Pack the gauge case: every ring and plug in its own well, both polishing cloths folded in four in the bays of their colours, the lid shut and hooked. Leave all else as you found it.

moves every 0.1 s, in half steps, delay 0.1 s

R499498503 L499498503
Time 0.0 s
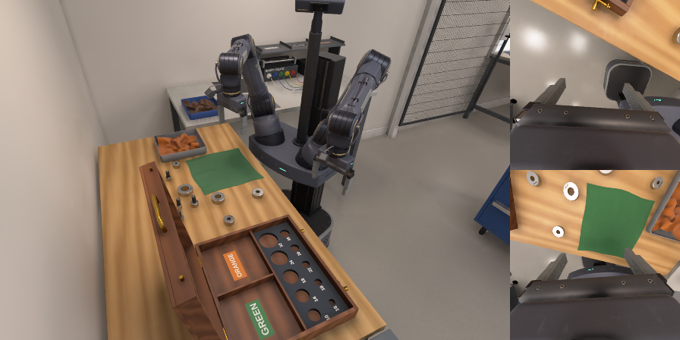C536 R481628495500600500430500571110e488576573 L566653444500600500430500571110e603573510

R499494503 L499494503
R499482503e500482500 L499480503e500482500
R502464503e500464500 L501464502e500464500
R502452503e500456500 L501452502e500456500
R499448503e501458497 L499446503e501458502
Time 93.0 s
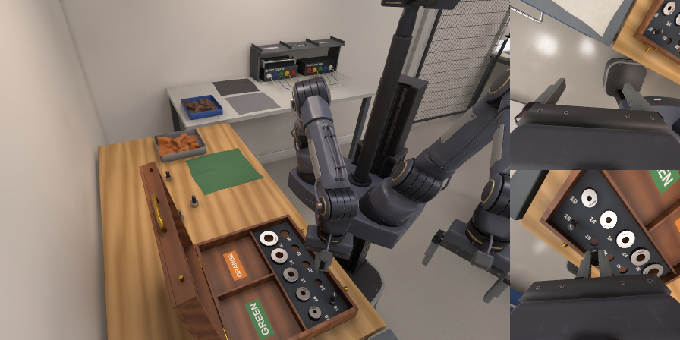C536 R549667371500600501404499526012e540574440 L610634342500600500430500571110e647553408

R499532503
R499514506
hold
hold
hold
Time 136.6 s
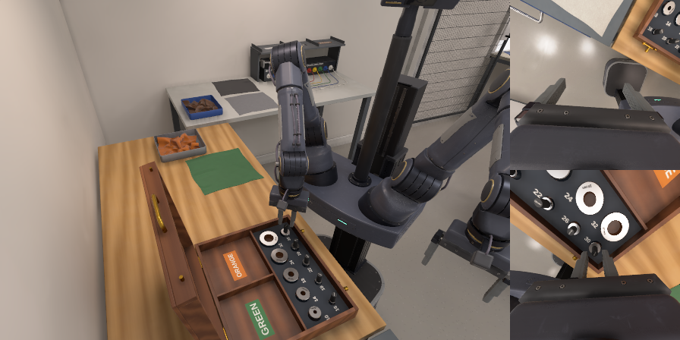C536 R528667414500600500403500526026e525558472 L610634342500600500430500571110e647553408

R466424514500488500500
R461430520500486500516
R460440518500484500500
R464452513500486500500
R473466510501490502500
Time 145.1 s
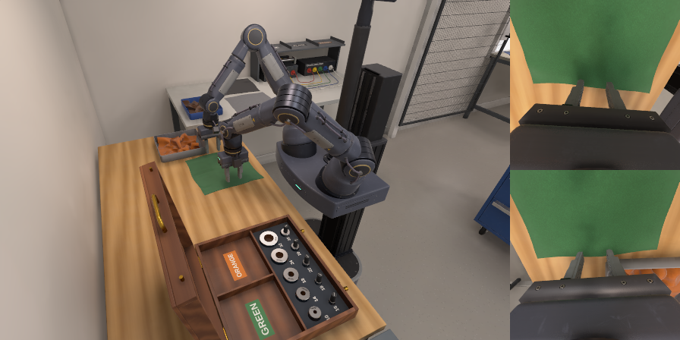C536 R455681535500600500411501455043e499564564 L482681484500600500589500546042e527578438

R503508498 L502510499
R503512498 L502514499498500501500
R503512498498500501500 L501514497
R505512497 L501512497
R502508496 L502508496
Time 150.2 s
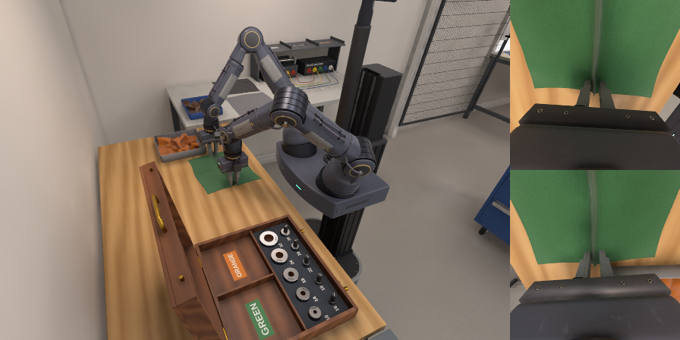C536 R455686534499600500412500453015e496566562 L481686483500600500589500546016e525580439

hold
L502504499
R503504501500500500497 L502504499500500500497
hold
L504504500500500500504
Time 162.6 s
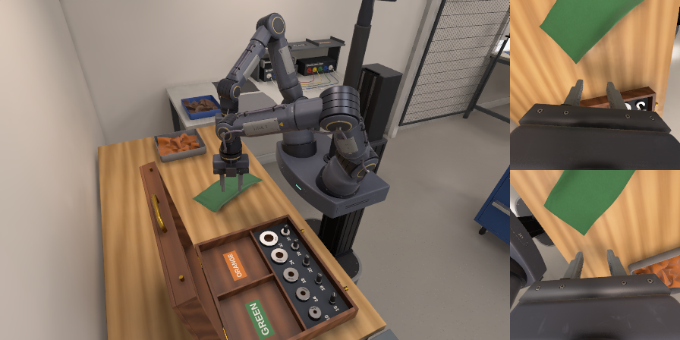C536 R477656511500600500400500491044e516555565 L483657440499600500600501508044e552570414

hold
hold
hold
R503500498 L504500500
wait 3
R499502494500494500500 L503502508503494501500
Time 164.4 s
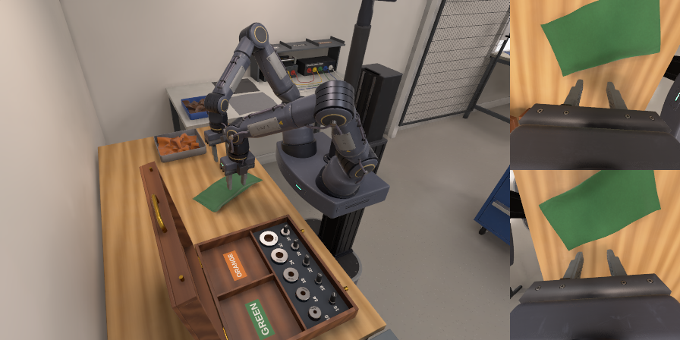C536 R469666494506600493417501444044e498564555 L486666457493600506583502555044e549568420

R485520460494466499505 L507520538507466503505
R488526462494470499500 L504526537506470501500
R492536465496472498500 L503536538506472501500
R501542476497482499500 L496544528504482502500
R509544485497494499497 L493544519501494502496
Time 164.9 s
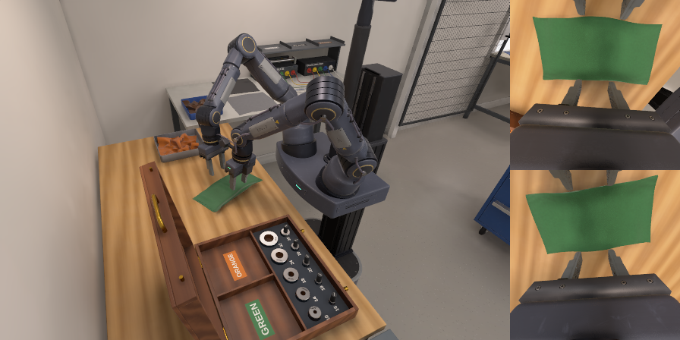C536 R466674485510599492435501424049e489571549 L487674466489599509566500575049e545568425

R512534493 L493534511
R508522497 L494522506
R506510499 L500508504500500500507
hold
hold
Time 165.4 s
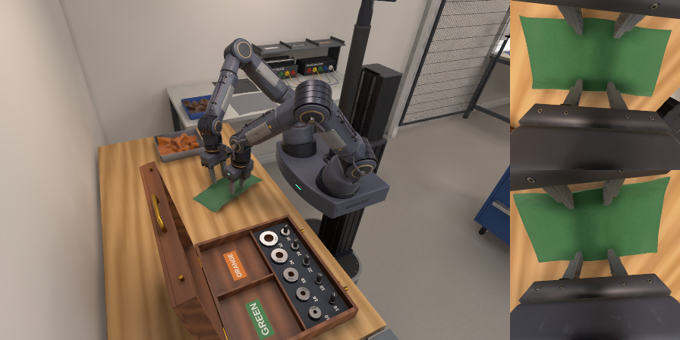C536 R467681483511599491435500424046e485575546 L485681468489599509565500576046e539571427

L502500499
hold
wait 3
R502500499 L500500500
R501504502 L498502501
R501508502 L499506503
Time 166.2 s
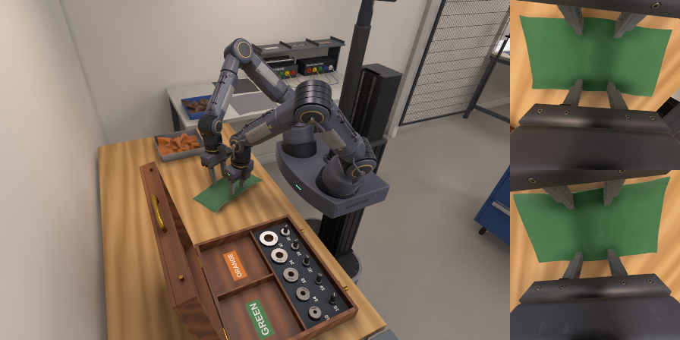C536 R467681483511599491435500424046e485575546 L485681468489599509565500576046e538571427

R501510502500498500500 L498508504
R501510502 L498508504500498500500
R501508502 L498508504
R502506503 L498506504
R502504503 L499504503
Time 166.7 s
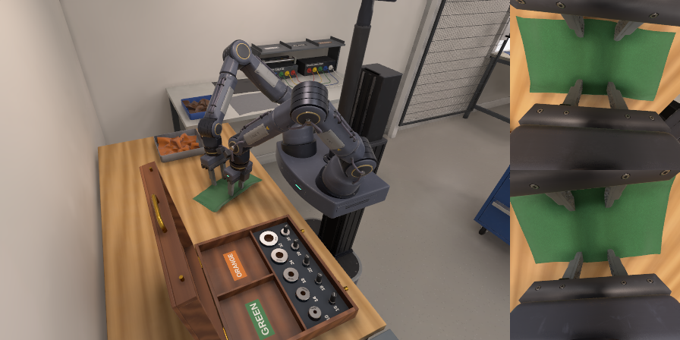C536 R467684483511599491436500423046e484576545 L484684469489599509564500576046e536573429

hold
hold
hold
R502500499 L502500499
R502504499 L502502499
R502504499 L501504502
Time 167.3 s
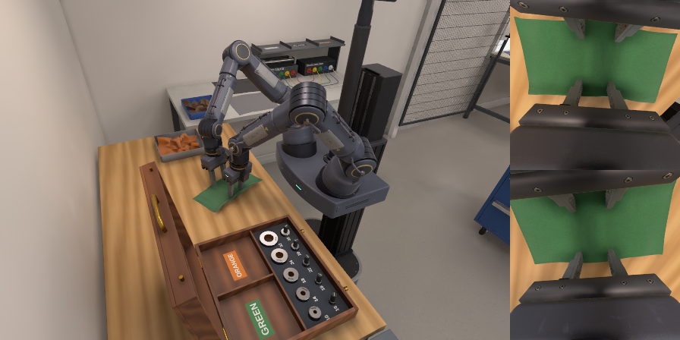C536 R467684484511599491436500423046e484576545 L484684469489599509564500576046e536573429

R503504501 L501506502
R503504501 L501506502
R503506501 L501504502
L503504501
R502504499 L502504499
hold
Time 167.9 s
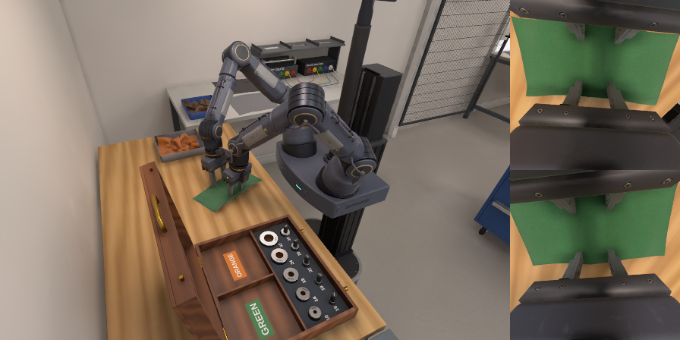C536 R467686483511599491436500423046e483577545 L484686470489599509564500577046e535574429

hold
R503504501500500500494 L503504501500500500494
hold
hold
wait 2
R503506501 L502506499
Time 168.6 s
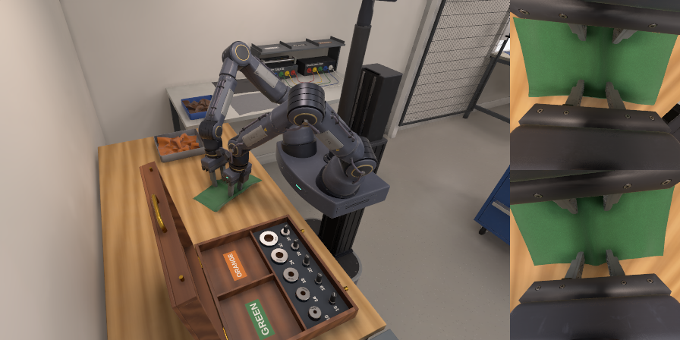C536 R467686483510599491436500423041e484577544 L484686470489599509564500577041e535574429

R503506501500500500494 L502506499500500500494
R503504501
R503504501500500500495 L503504501500500500495
hold
R503506501500500500495 L503506501500500500494
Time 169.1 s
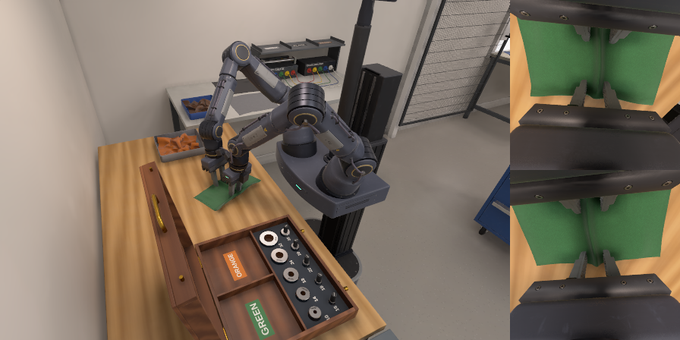C536 R467686483510599491436500423030e484577544 L483686470489599509564500577031e535574429

hold
R503504501499500498494 L502504499500500500495
hold
R501506502500500500495 L503506501500500500494
hold
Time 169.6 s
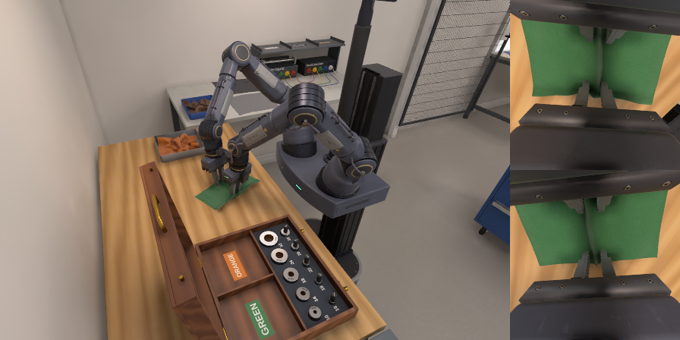C536 R467686483510599491436500423015e483577544 L483686470489599509564500577015e535574429

R501504502500500500495 L504504500500500500495
hold
R503506501500500500496 L502506499500500500497
hold
hold
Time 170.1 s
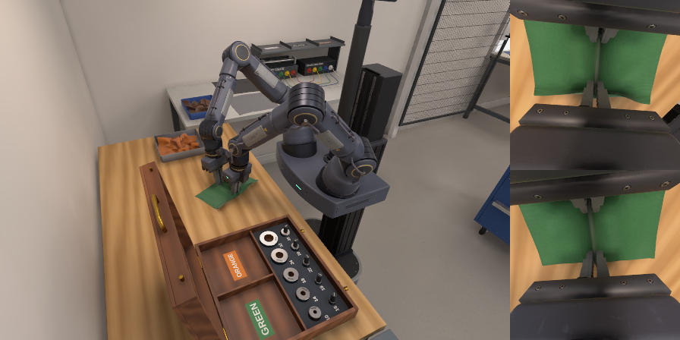C536 R467685483510599491436499423006e484577544 L484686470489599509564500577006e535574429

hold
R501504502
hold
R503506501
L502504499
hold
L502506499500500500495
hold
hold
L502504499
hold
R504504502 L502506499
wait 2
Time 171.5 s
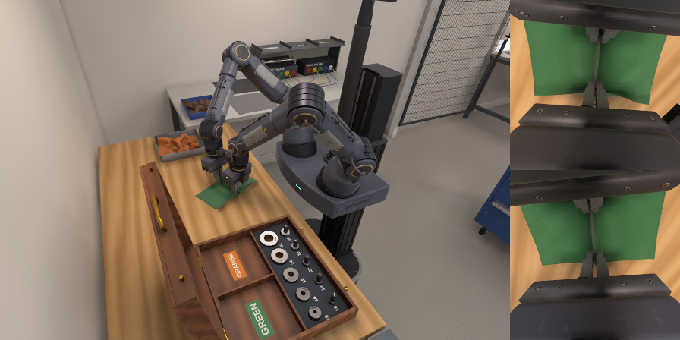C536 R467685483510599491436499423005e484577544 L484686470489599509564500577002e535574429

R501506502
L503504498
hold
L502506499
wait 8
R503504501
hold
L502504499
R501506502
hold
L502506499
hold
hold
hold
hold
hold
hold
hold
L502504499
hold
L502506499
R501504502
hold
R503506501
hold
L502504499
hold
L502506499
hold
R501504502
hold
hold
hold
L502504499
R501502502 L502502499
R501496502 L503498498
R502490503 L504492500
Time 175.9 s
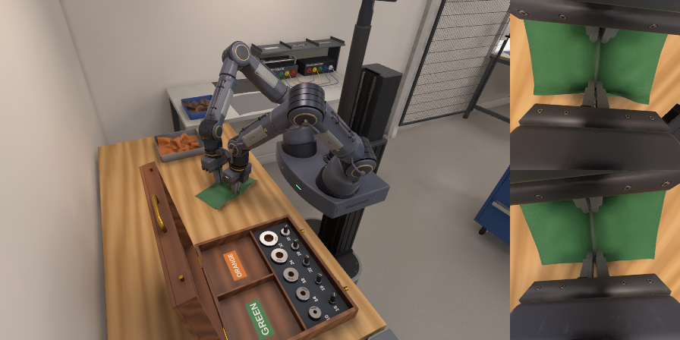C536 R467685483510599491436500423004e484577545 L484685470489599509564500577002e535574429

R504484502500500500495 L504484500
R503480501 L503478501
R502478499 L502478499
R502478499 L502478499
R503478501 L503478501
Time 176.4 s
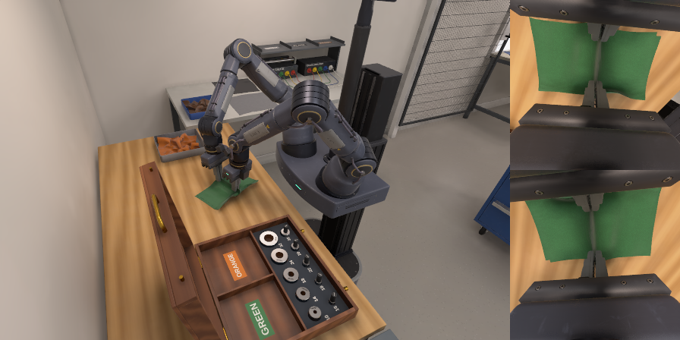C536 R467681483510599491436500423002e485575546 L484681469489599509564500577002e537572428

R502480499 L501480502
R502484499 L501482502
R502488499 L500488500
R501492502 L502492499
R501496502 L503496501
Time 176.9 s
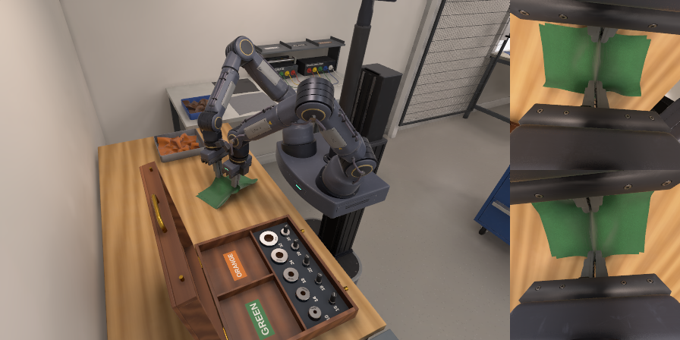C536 R468676483510599491436500423002e487573547 L484677470489599509564500577002e540570428

hold
hold
hold
hold
R502496499 L502496499
R502492499 L502492499
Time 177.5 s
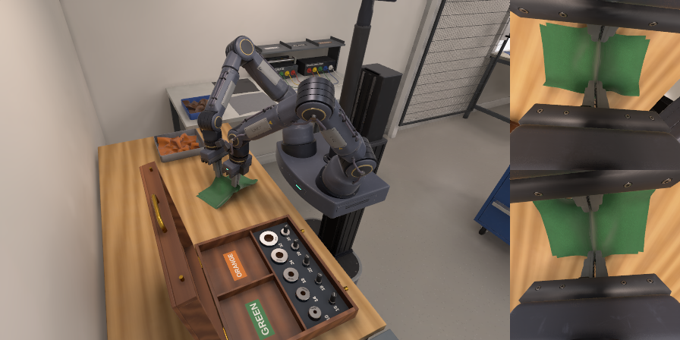C536 R467676483510599491436500423002e487573547 L484676470489599509564500577002e540570428

R500486500 L500486500
R501482502 L501482502
R503480501 L503482501
R503482501 L503484501
R500486500 L501486502
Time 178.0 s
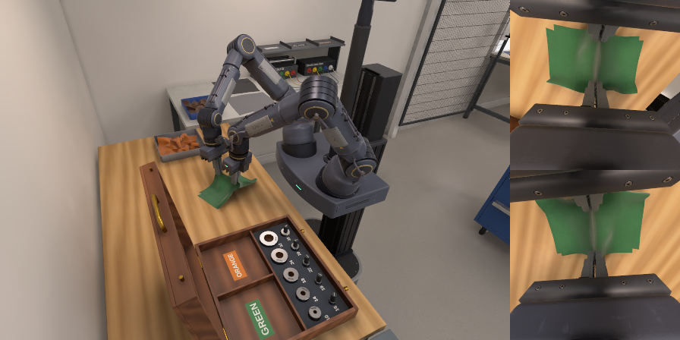C536 R467673483510599491436500423002e489572548 L484673470489599509564500577002e542568428

R500490500 L501490502
hold
hold
R503500501
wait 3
R503498501500500500534
hold
hold
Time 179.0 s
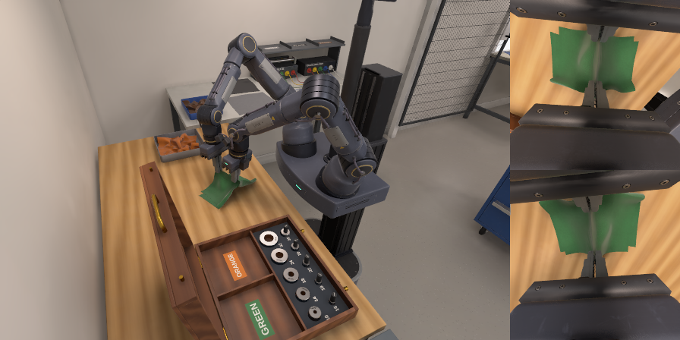C536 R467671483511599491436500423002e489571549 L484671470489599509564500577002e543568428

hold
hold
hold
hold
hold
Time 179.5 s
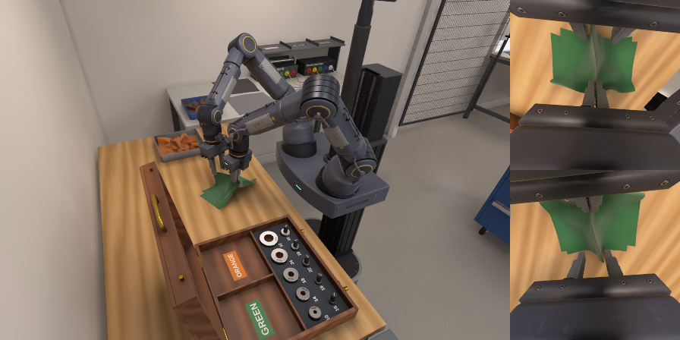C536 R467671483511599491436500423036e489571549 L484671470489599509564500577002e543568428

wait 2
R496488505 L502498499500500500540
R489474512500502500500
R482460528501506502500
R478454544503512501500
R478460559503520501500
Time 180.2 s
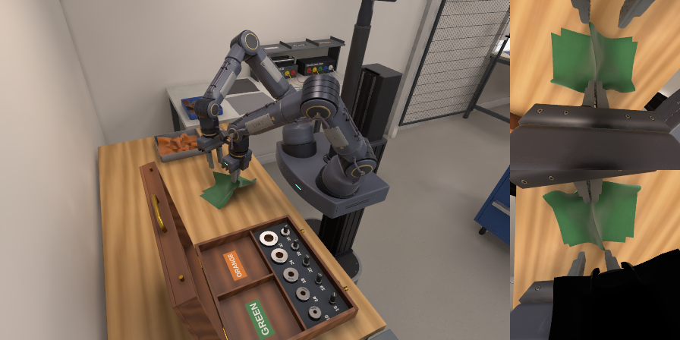C536 R464664488510599491434500425036e492569552 L484671470489599509564500577010e543568428

R479468568504528502500 L501500502
R482470573507532503500
R485472573507532503500
R482472573505532504500
R480472574504532502500
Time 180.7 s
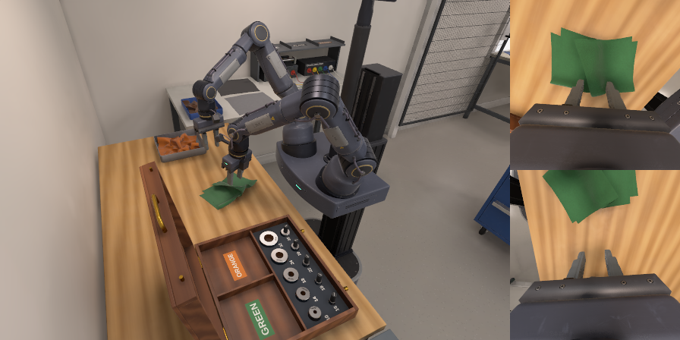C536 R458656507505600493416501446036e501563562 L484671470489599509564500577042e543568428

R478472575506532501500
R478472570507532503500 L503498501
R477470573507532503500
R481468571507532503500 L502496499
R485474566506530501500
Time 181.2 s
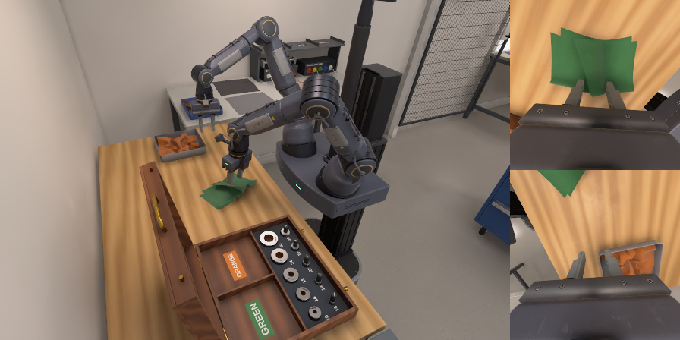C536 R451647529501600498403501477036e512558570 L484671470489599509564500577042e543568428

R488480557504524502500 L502496499
R491486539504516502500 L501496502
R495490522503510501500 L499494503
R497494511
hold
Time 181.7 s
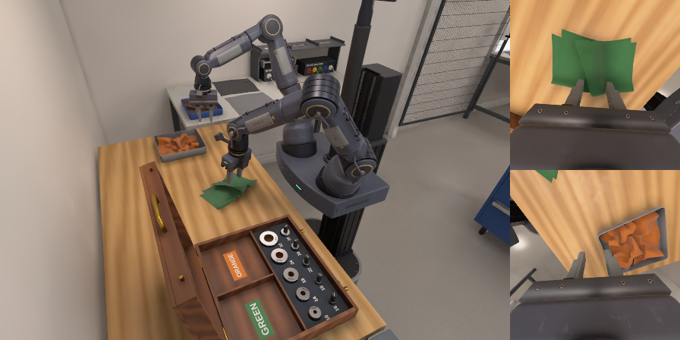C536 R449644539500600500400500491036e515558571 L483670470489599509564500577042e543568428

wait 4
R503498498
hold
hold
hold
L499500503497500499500
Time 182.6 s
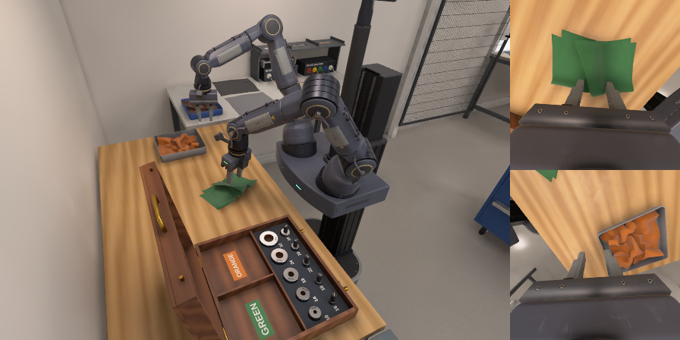C536 R449644539500600500400500491036e515558571 L483670470489599509564500577042e543568428

L494504506496500498500
L487506513495500496500
L482508516496500493500
L483510518494502490500
L483514518492502491500
